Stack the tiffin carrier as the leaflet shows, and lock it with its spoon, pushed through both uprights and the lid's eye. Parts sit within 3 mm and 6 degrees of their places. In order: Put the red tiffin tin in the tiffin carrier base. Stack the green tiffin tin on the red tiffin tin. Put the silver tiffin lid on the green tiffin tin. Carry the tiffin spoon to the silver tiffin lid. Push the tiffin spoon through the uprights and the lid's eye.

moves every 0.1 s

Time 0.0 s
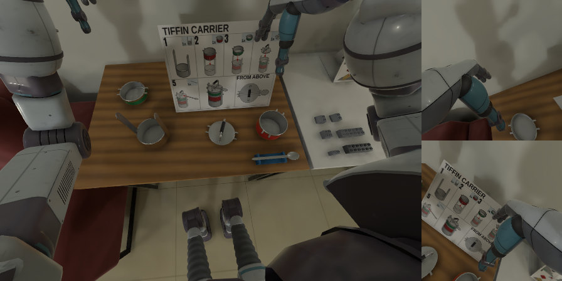C569 R543571344500600500477500597119t521486652i530630654m506630655e636590298 L410562375500600500523500403119t521514652i530370654m506370654e392598285 E486569

hold
B496500499
B487501495
B474502490
B461504484
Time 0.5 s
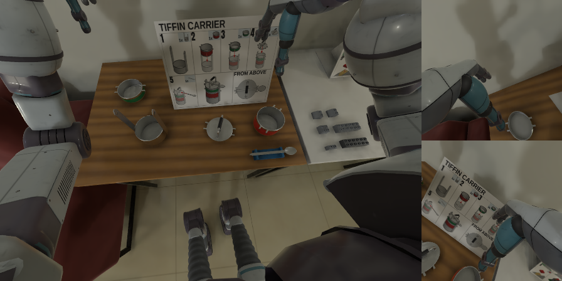C569 R543572344500600499477501597119t521486652i530630654m506630655e635589300 L410563375500600499523499403119t521514652i530370654m506370654e392597285 E486569

B449505480
B441506477
B436506475
B434507474
B434507474
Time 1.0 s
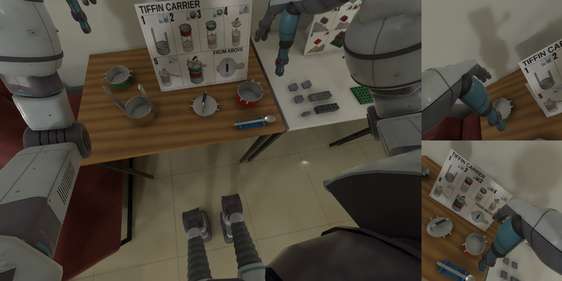C569 R543571344500600500477500597119t521486652i530630654m506630655e635590298 L410562375500600500523500403119t521514652i530370654m506370654e392598285 E486569

B438507476
B445505479
B454504482
B466503486
B479502491
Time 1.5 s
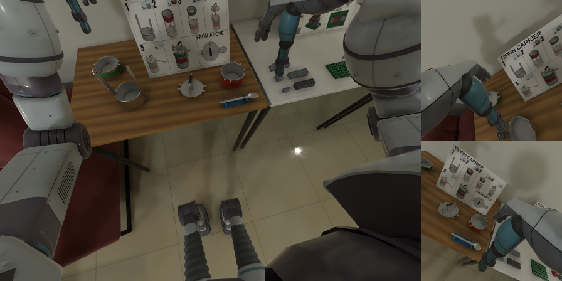C569 R543571344500600500477500597119t521486652i530630654m506630655e635590301 L410562376500600500523500403119t521514652i530370654m506370654e391598287 E486569

B491501497
hold
hold
hold
hold
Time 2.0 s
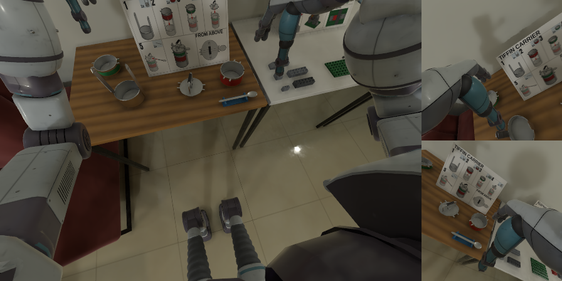C569 R543571344500600500477500597119t521486652i530630654m506630655e636590298 L410563375500600500523500403119t521514652i530370654m506370654e392598285 E486569

hold
hold
hold
hold
E510492
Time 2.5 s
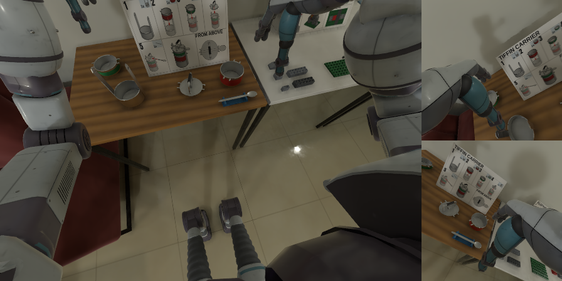C569 R543571344500600500477500597119t521486652i530630654m506630655e636590298 L410562375500600500523500403119t521514652i530370654m506370654e392598285 E486569

E532472
E556451
E567440
E556450
hold
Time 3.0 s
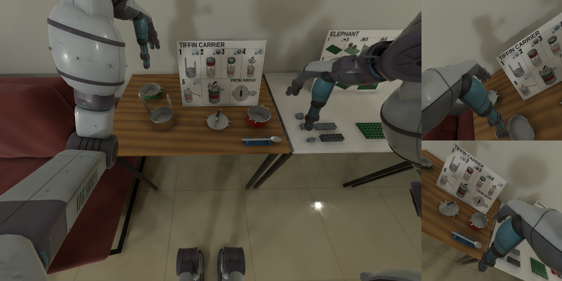C556 R570575326500600500503500600119t521486652i530630654m506630655e647594258 L449566390500600500497500400119t521514652i530370654m506370654e409601308 E501556

hold
hold
hold
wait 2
L499500500
R499502504500498500500e503496498 L496501502e493498499
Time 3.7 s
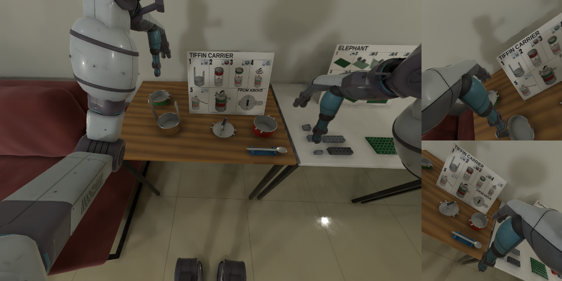C554 R573576323500600500506500600119t521486652i530630654m506630655e648594253 L454567391500600500494500400119t521514652i530370654m506370654e411602310 E503554

R499504508500496500500e507492495 L492502504e486495498
R499505510500494500500e509490493 L488503506e478492496
R499506511500493500500e509490492 L486504507e472490494
R498507513501492500500e511487491 L484504507e469488493
R498508515501492501500e511485492 L483504507e469487492
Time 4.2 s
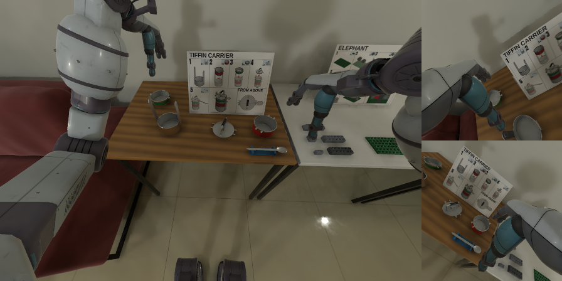C554 R572579329501600500494500600119t521486652i530630654m506630655e652589250 L448568395499600500494500400119t521514652i530370654m506370654e400598308 E503554

R498509516500491501500e507491494 L481504508e470488491
R498511517500490501500 L479504509e477492491
R498511519501489501500 L478505510
R498511520501489500500 L477506510
R498511521500488500500 L477506510
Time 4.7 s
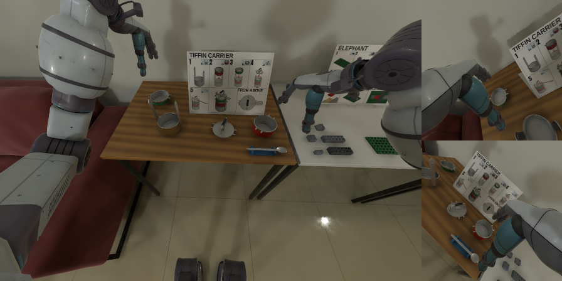C554 R571584339501600500475500597119t521486652i530630654m506630655e653588249 L437571400500600500494500400119t521514652i530370654m506370654e389594305 E503554

R497511521500488500500 L476506510
R498512521500488501500 L474506511
R498513521501488501500 L473506512
R498513521501488500500 L474506512
R497513521501488500500 L474506511
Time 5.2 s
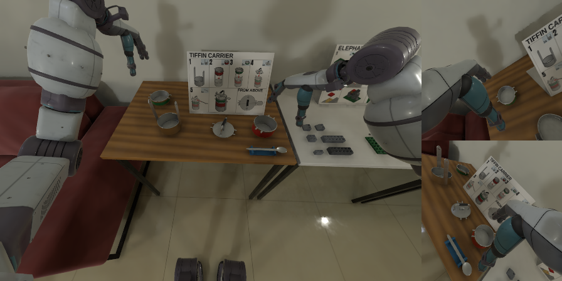C554 R570591350500600500454501589119t521486652i530630654m506630655e649591253 L424574405500600500494500400119t521514652i530370654m506370654e385593302 E503554

R498513521500488500500 L474506511
R498512521500488500500 L474506511
R498512520501488500500 L476506511
R497513519501489501500 L477506510
R498514517500491501500 L478506509
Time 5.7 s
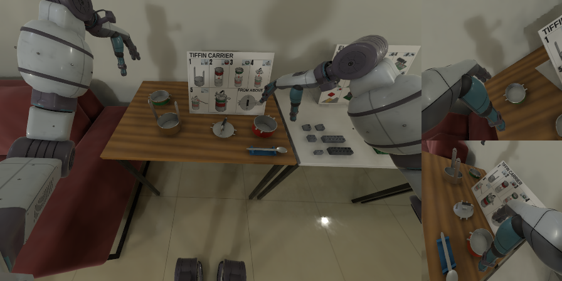C554 R569597360500600500437500578119t521486652i530630654m506630655e645594259 L411577411500600500494500400119t521514652i530370654m506370654e381592300 E503554

R498516515500492500500 L479506509
R498519513501493500500 L480505509
R499522510501495500500 L481505509
R500522507500496500500 L484504507
R500520506500497500500 L486504506
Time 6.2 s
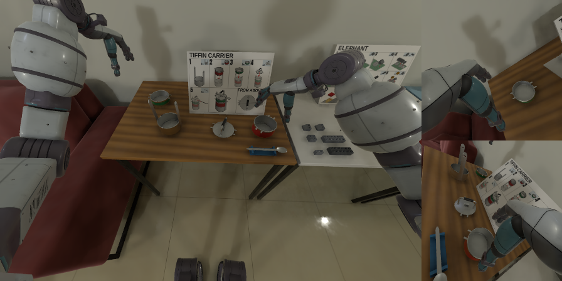C554 R568607366500600500429500571119t521486652i530630654m506630655e642598261 L402580415500600500494500400119t521514652i530370654m506370654e379590299 E503554

R500517505500497500500 L487503506
R500515504 L489502505
R500509503 L493501503
hold
hold
hold
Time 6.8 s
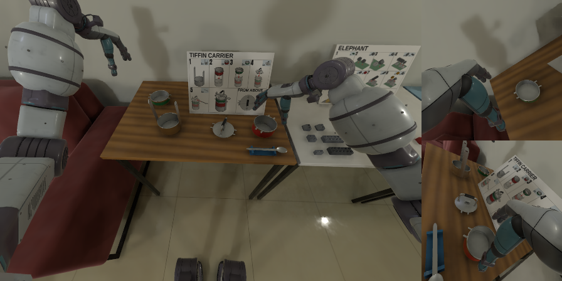C554 R568612367500600500428500569119t521486652i530630654m506630655e640600261 L398581417500600500494500400119t521514652i530370654m506370654e378589299 E503554

R500504500
R499508500
R499512500
R499514500
R499516500
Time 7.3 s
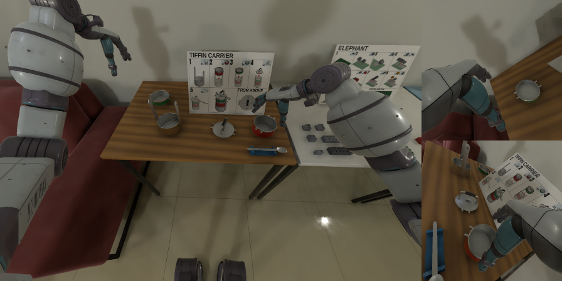C554 R568617367500600500428500569119t521486652i530630654m506630655e640601259 L398581417500600500494500400119t521514652i530370654m506370654e378589299 E503554

R499518500
R500518499500499500500
R500518499
R500516499
R499516499
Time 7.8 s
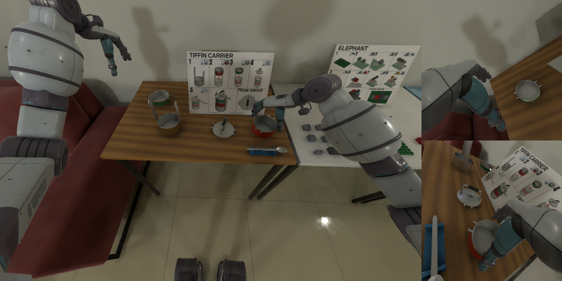C554 R568626367500600500427500569119t521486652i530630654m506630655e639604257 L398581417500600500494500400119t521514652i530370654m506370654e378589299 E503554

R500513499
R500510500
R500505501
hold
hold
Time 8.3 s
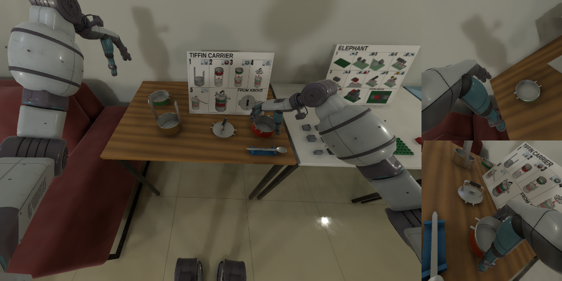C554 R568630367500600500427500569119t521486652i530630654m506630655e639606255 L398581417500600500494500400119t521514652i530370654m506370654e378589299 E503554

hold
Ri500497501m500497500
Ri500495501m500495500
Rm500495500
Ri500501500m500495500
Rm500495500
Rm500495500
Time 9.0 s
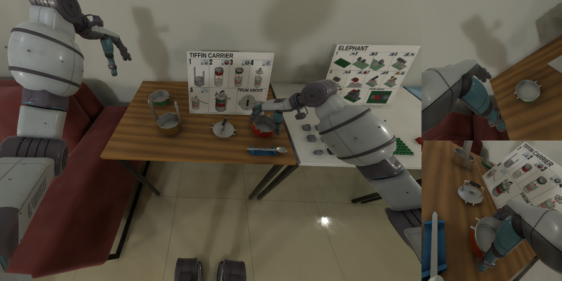C554 R568630367500600500427500569119t521486652i530628654m506622654e639606255 L398581417500600500494500400119t521514652i530370654m506370654e378589299 E503554

Rm500495500
Rm500495500
Rm500495500
Rt500504501i500497501m500499500
Rt500513503i500492502m500497500
Rt500520504i500487503m500494500
Rt500521504i499487503m500492500
Rt500522504i499488502m500488499
Ri499485502m500488500
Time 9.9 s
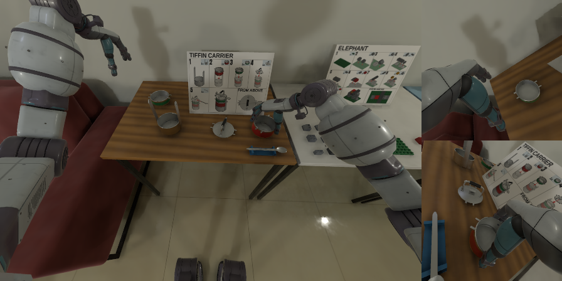C554 R568630367500600500427500569108t522491653i530622656m506617654e639606256 L398581417500600500494500400119t521514652i530370654m506370654e378589299 E503554

R500501500
Ri500488501
R500498500
R500491500
R500485500
R499480500
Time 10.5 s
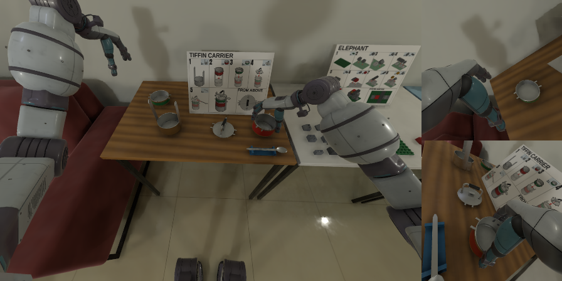C554 R568626367500600500427500569106t522492653i530619655m505617655e639605256 L398581417500600500494500400119t521514652i530370654m506370654e378589299 E503554

R499478499
R498476499
R498475499
R497473500
R495473500500501500500t498521504i500490502
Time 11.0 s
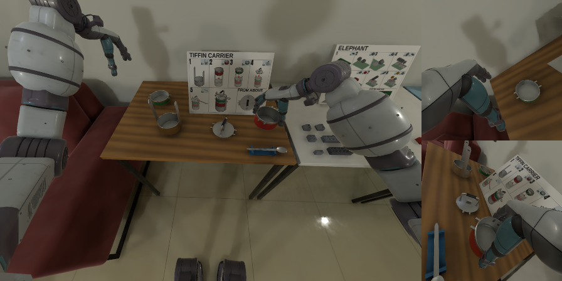C554 R566613366500600500427500569106t522492653i530619655m505617655e640601260 L398581417500600500494500400119t521514652i530370654m506370654e378589299 E503554

R491474500500503500500
R485476500500505500500
R479478501500507500500
R473480501500508500500
R470481501500509500500
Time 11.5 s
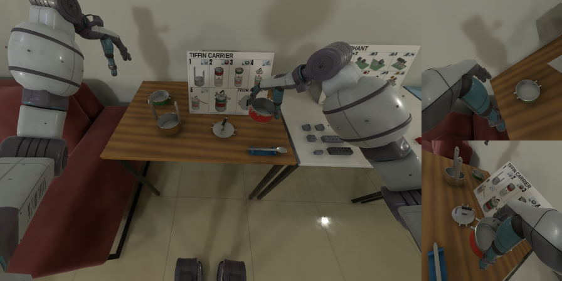C554 R557602367500600500435500576109t521490653i530620655m505618655e637599268 L398581417500600500494500400119t521514652i530370654m506370654e378589299 E503554

R469481501500509500500
R468480501500510500500
R466480501500510500500
R465479501501510500500
R465479502501510500500
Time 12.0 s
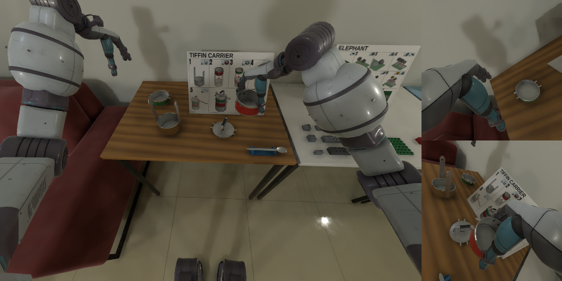C554 R540592367500600500450500587109t521490653i530620655m505618655e626599280 L398581417500600500494500400119t521514652i530370654m506370654e378589299 E503554

R465478502500511500500t501522504
R465478502500511500500
R465477501500511500500
R464479501500510500500
R462481501500510500500
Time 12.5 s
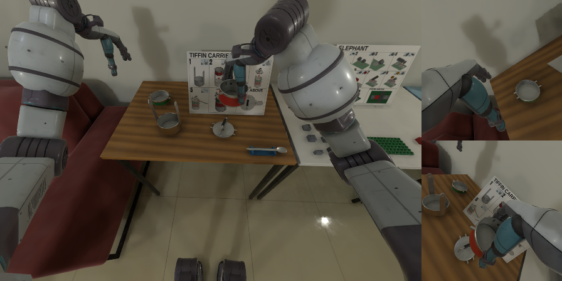C554 R521581368499600500468500595107t522492653i530620655m506618655e611596296 L398581417500600500494500400119t521514652i530370654m506370654e378589299 E503554

R461487502500509499500e469486528
R459493503501508499500e476480526
R459497503501508500500e476482523
R459499502500507500500e476481521
R459499502500507500500e476478521
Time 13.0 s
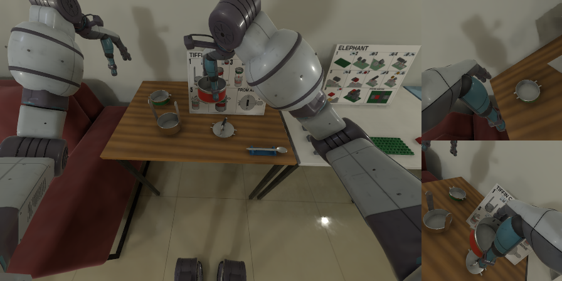C554 R501578370500600500482501598107t522492653i530620655m506618655e597587309 L398581417500600500494500400119t521514652i530370654m506370654e378589299 E503554

R460498502501507500500e479474521
R460499502500507501500e477476519
R460498502500507501500e476473519
R461499502500506500500e474475517
R462501501501506500500e475473516
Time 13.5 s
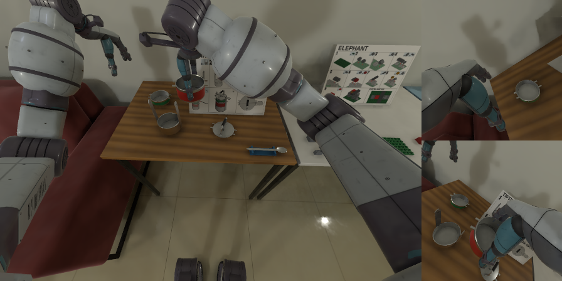C554 R482578371500600499494501600107t522492653i530620655m506618655e584574319 L398581417500600500494500400119t521514652i530370654m506370654e378589299 E503554

R463500501501506501500e476475514
R465500502500506501500e476472514
R467500502500506500500e477467513
R469499502500505500500e479462512
R470499501501505501500e480463510
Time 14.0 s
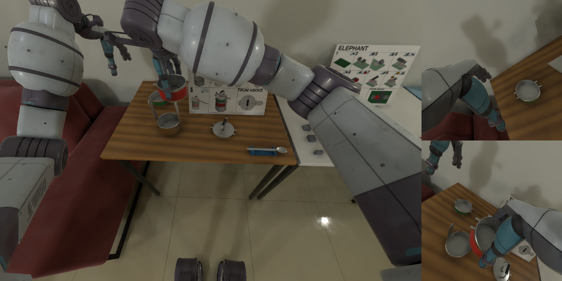C554 R463578372501600500505500600107t522492653i530620655m506618655e572558326 L398580417500600500494500400119t521514652i530370654m506370654e378589299 E503554

R471500500500505501500t499520504i499489502m501487500e478468508
R474500501500505501500e478471506
R477500502500504500500e481474504
R481503502501503500500e484478503
R486506501e488485502
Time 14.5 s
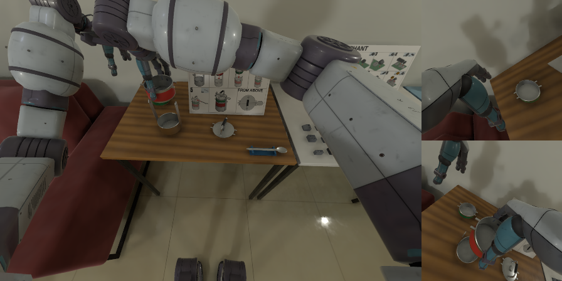C554 R451580373500600500513500599109t521490653i530620655m506618655e561543330 L398581417500600500494500400119t521514652i530370654m506370654e378589299 E503554

R491510501500501501500e492494501
R495511501500501501500e495501500
R497509501
hold
hold
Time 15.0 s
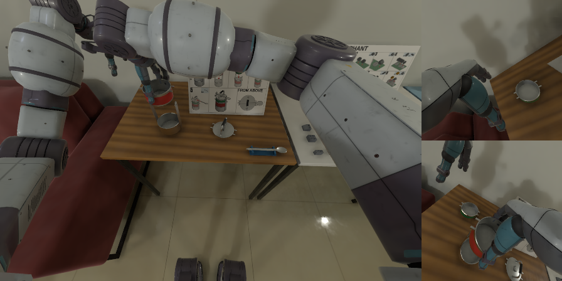C554 R448584374500600500514500599109t521490653i530620655m506618655e559543330 L398581417500600500494500400119t521514652i530370654m506370654e378589299 E503554

hold
R501500499499500499500
R502501499
R502502499498500499500
R502503499498500499500
R501504499
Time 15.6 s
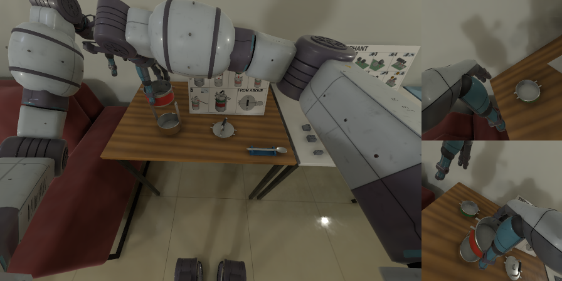C554 R449585373501600498514502599109t521490653i530620655m506618655e559543330 L398581417500600500494500400119t521514652i530370654m506370654e378589299 E503554

R501506499
R500508499
R500510500
R500511500
R500512500
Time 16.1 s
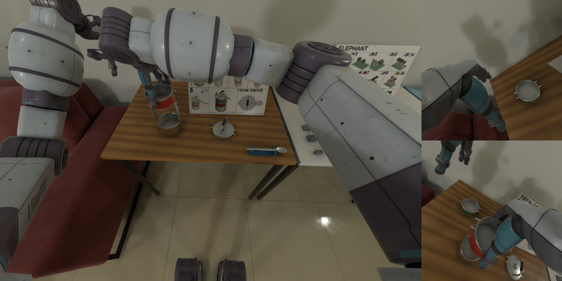C554 R449589373501600497514502599109t521490653i530620655m506618655e559546330 L398581417500600500494500400119t521514652i530370654m506370654e378589299 E503554

R500512500
R500512500e500504500
R500511500e500503500
R500510500e500503500
R500508500
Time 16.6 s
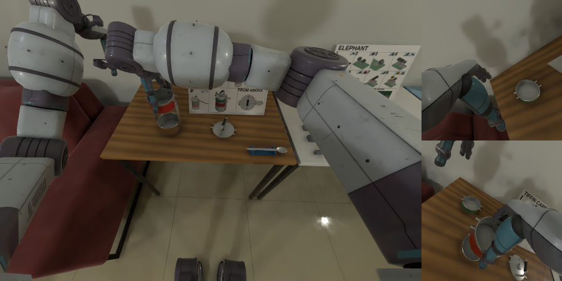C554 R449595373502600497514502599109t521490653i530620655m506618655e559548329 L398580417500600500494500400119t521514652i530370654m506370654e378589299 E503554

R500506500
hold
hold
hold
R500502500
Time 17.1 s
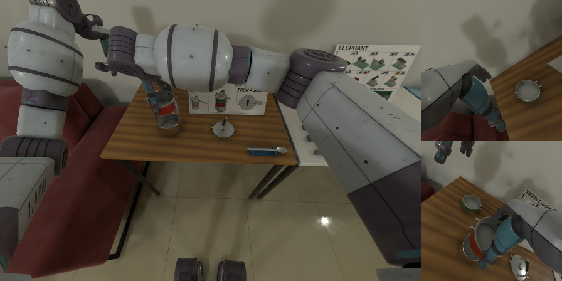C554 R449596373501600497514502599109t521490653i530620655m506618655e559549329 L398580417500600500494500400119t521514652i530370654m506370654e378589299 E503554

R501504500
R501507500
R500507500
R500509500
R499510500
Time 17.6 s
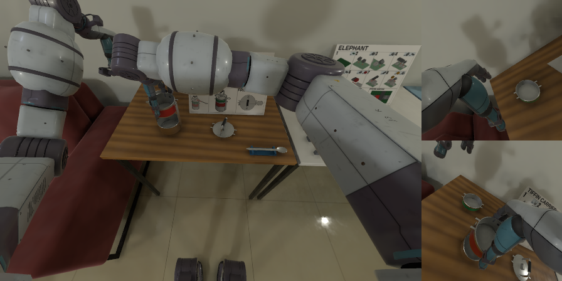C554 R449600373502600498514502599109t521490653i530620655m506618655e559551329 L398580417500600500494500400119t521514652i530370654m506370654e378589299 E503554

R500512500
R500512499
R501512499
R500511500t500521504i499490502e500504499
R500512500e500504499
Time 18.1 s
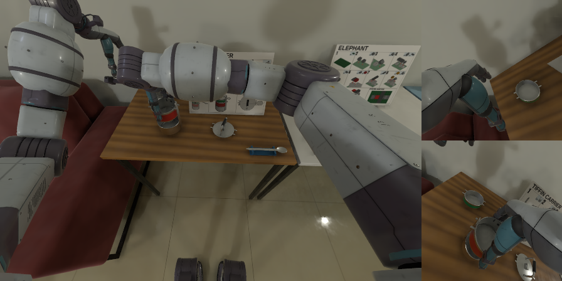C554 R449607373502600498514502599108t521491653i530621655m506618655e559555328 L398581417500600500494500400119t521514652i530370654m506370654e378589299 E503554

R500513500e498503500
R500514499e499507499
R500511500e498506499
R500510500500500500500
R500510500
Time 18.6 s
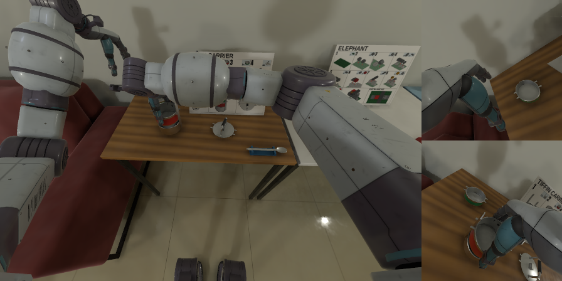C554 R449613373502600497514502599108t521491653i530621655m506618655e559558328 L398581417500600500494500400119t521514652i530370654m506370654e378589299 E503554

R500509500
R500508500
R500507500
R500506500
hold
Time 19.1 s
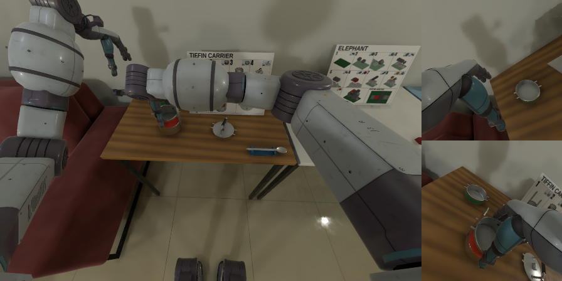C554 R449617373502600498514502599108t521491653i530621655m506617655e559560328 L398581417500600500494500400119t521514652i530370654m506370654e378589299 E503554

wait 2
Rt499515503i499492501m501490500
Rt500505501i500497500m500497500
Rt500499500i500501500m500501500
R500501500
Ri500501501m500501500
Rt500501500i500500501m500501500
